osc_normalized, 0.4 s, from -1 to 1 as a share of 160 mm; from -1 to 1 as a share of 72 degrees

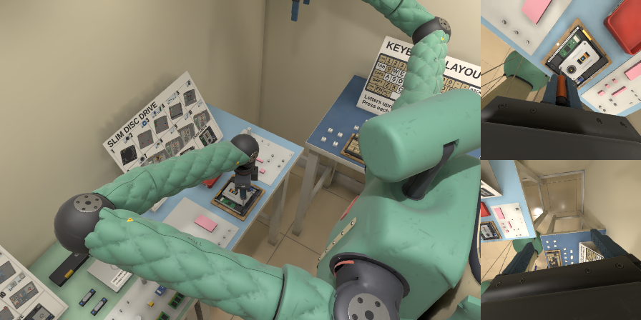R 543 -718 1226, 0 0 -100, 0 -100 0, 110. L 483 -135 904, 0 0 -100, 39 -92 0, 15. Camera 174 535 1978, 27 -57 -78, -90 -44 0

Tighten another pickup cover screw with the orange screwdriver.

[0.001, 0.000, 0.000, 0.000, 0.000, 0.000, -1.00, 0.001, -0.001, -0.003, 0.001, 0.001, 0.606, 0.84]
